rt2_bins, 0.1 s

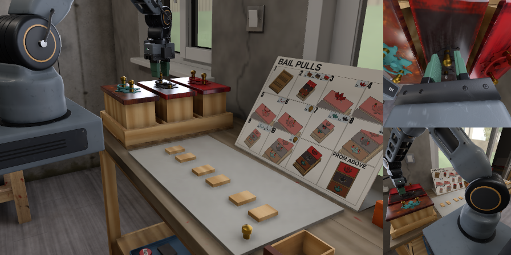R 521 203 190, 0 0 -100, 100 10 0, 29. Base. Camera -81 -795 376, 56 76 -32, 80 -60 0

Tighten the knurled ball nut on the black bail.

0 128 128 128 128 128 171 176 128 128 128
